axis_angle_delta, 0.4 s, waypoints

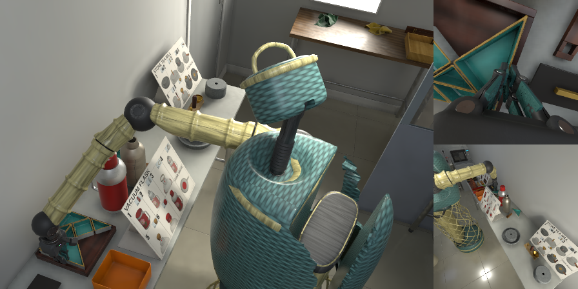R 661 330 56, 1 -3 -100, -26 96 -4, 3. Base. Camera -134 685 1388, 35 -64 -69, -83 -55 9

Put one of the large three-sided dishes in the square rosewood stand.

position: -0.1 0.0 0.0; rotation: 0.81 -0.58 0.08 0.1; gripper: 1.7
base: 0.0 0.0 0.0
